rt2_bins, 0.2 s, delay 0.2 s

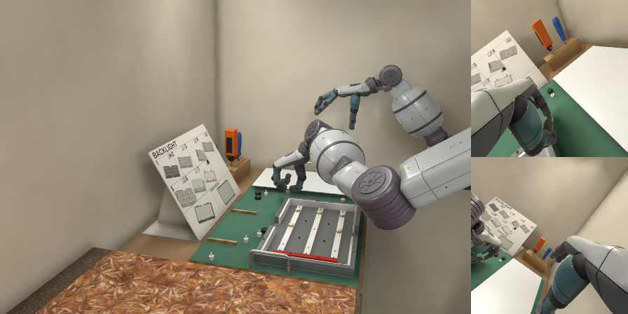R 585 -483 274, 38 3 -93, 92 8 38, 119, tips 21 -14 152, 30 130 154, 6 130 155. L 714 -228 52, 1 0 -100, -99 16 -1, 0, tips 24 -43 133, 27 -72 135, 9 -53 84. Base. Camera 444 1195 599, 30 -91 -28, -95 -31 -1

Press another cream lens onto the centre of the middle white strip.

0 128 128 128 128 128 128 0 128 128 128 128 128 128 128 128 128 111 158 130 128 128 106 254 128 128 128 128 128 128 128 128 127 128 128 128
